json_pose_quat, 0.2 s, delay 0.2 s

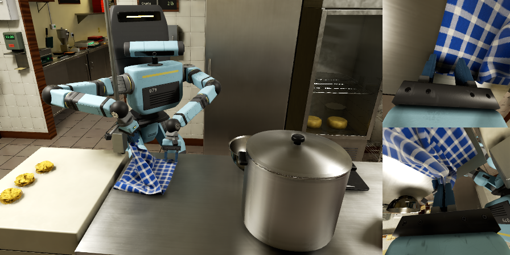R 559 -443 186, -7 37 -93, -98 -19 0, 2. L 592 -265 22, 25 -29 -92, -63 -77 7, 42. Camera 1634 -985 757, -71 58 -40, 64 77 0
{"right": {"position": [0.559, -0.443, 0.186], "rotation": [0.122, -0.757, 0.625, 0.148], "gripper": 0.002}, "left": {"position": [0.592, -0.265, 0.022], "rotation": [0.097, 0.927, -0.322, 0.168], "gripper": 0.042}}

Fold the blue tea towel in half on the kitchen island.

{"right": {"position": [0.560, -0.443, 0.186], "rotation": [0.121, -0.756, 0.626, 0.149], "gripper": 0.000}, "left": {"position": [0.612, -0.248, 0.020], "rotation": [0.098, 0.927, -0.322, 0.168]}}
